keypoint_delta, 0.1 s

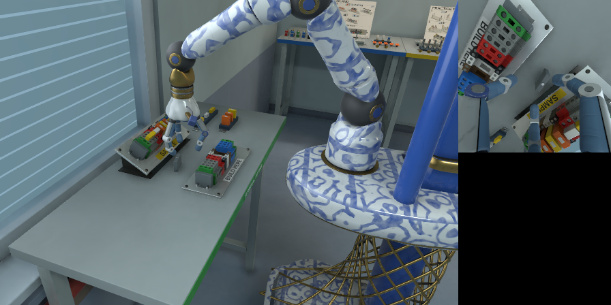R -112 473 865, 0 100 1, -99 -1 13, 66, tips 0 -41 147, 36 20 147, -36 20 147. Base. Camera 551, 2 49 87, 100 -4 0

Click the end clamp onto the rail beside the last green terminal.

R503508498504501499495500500t500500500i501500501m500500500
